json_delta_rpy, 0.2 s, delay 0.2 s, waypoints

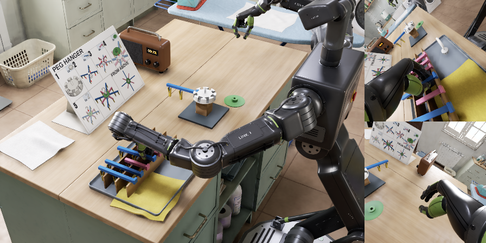R 487 -378 221, 0 26 -97, 99 12 3, 15, tips 15 31 125, 24 62 125, 6 62 125, -10 41 66, -21 39 59. L 499 379 86, -1 1 -100, -2 100 1, 6, tips 15 -38 123, 23 -59 125, 5 -59 124, -10 -43 56, -22 -42 51. Base. Camera -228 1393 1162, 40 -69 -60, -87 -50 0

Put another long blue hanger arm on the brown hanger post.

{"right": {"position": {"x": -0.5, "y": -0.7, "z": 0.1}, "thumb": {"thumb_x": 0.0, "thumb_y": -0.1, "thumb_z": 0.0}, "index": {"index_x": 0.1, "index_y": 0.2, "index_z": 0.1}, "middle": {"middle_x": 0.0, "middle_y": 0.2, "middle_z": 0.1}, "ring": {"ring_x": 0.0, "ring_y": 0.0, "ring_z": 0.1}, "little": {"little_x": 0.1, "little_y": 0.0, "little_z": -0.2}}, "left": {"position": {"x": 1.1, "y": -4.6, "z": 59.8}, "rotation": {"roll": 0.0, "pitch": -0.1, "yaw": 0.0}, "grip": 0.00, "thumb": {"thumb_x": 3.2, "thumb_y": -22.1, "thumb_z": -10.3}, "index": {"index_x": -1.1, "index_y": 11.4, "index_z": -4.9}, "middle": {"middle_x": -0.2, "middle_y": 10.9, "middle_z": -5.1}, "ring": {"ring_x": 0.1, "ring_y": 0.0, "ring_z": 0.2}, "little": {"little_x": 0.7, "little_y": 0.1, "little_z": 1.1}}, "base": {"forward": 0.0, "left": 0.4, "turn_left": 0.0}}
